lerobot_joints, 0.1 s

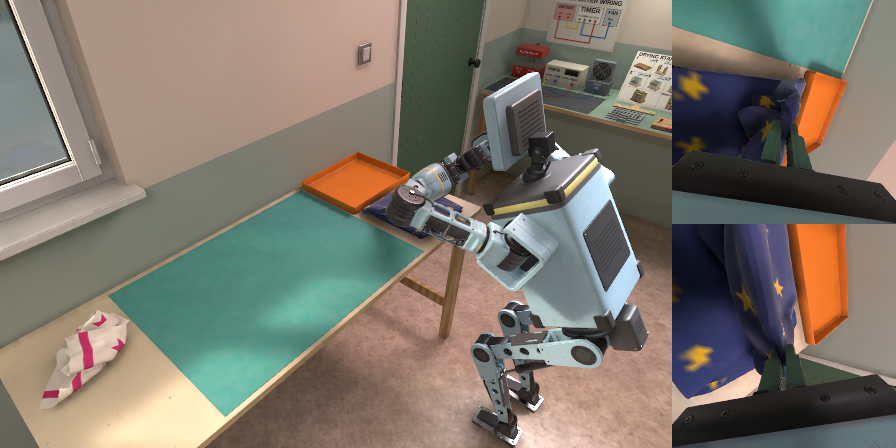R joints 140 32 -95 123 -122 87 3, 546 -99 137, 70 0 -71, 71 -1 70, 7. L joints 146 31 -101 122 61 -82 5, 550 90 141, 70 -1 -71, 71 0 70, 9. Torso joints 289. Base. Camera -272 1368 1091, 56 -59 -58, -73 -68 -2
{"right_j1.pos": 140.0, "right_j2.pos": 32.4, "right_j3.pos": -95.0, "right_j4.pos": 123.3, "right_j5.pos": -121.9, "right_j6.pos": 87.1, "right_j7.pos": 3.4, "right_grip.pos": 6, "left_j1.pos": 145.6, "left_j2.pos": 30.5, "left_j3.pos": -100.5, "left_j4.pos": 121.9, "left_j5.pos": 60.6, "left_j6.pos": -82.1, "left_j7.pos": 5.1, "left_grip.pos": 8, "t1.pos": 289.3, "forward.pos": 0.0, "left.pos": 0.0, "turn_left.pos": 0.0}

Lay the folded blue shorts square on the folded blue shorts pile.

{"right_j1.pos": 138.8, "right_j2.pos": 32.0, "right_j3.pos": -96.5, "right_j4.pos": 127.8, "right_j5.pos": -125.6, "right_j6.pos": 89.2, "right_j7.pos": 8.0, "right_grip.pos": 5, "left_j1.pos": 145.1, "left_j2.pos": 30.2, "left_j3.pos": -102.6, "left_j4.pos": 126.7, "left_j5.pos": 56.8, "left_j6.pos": -83.9, "left_j7.pos": 10.8, "left_grip.pos": 7, "t1.pos": 289.6, "forward.pos": 0.0, "left.pos": 0.1, "turn_left.pos": 0.0}
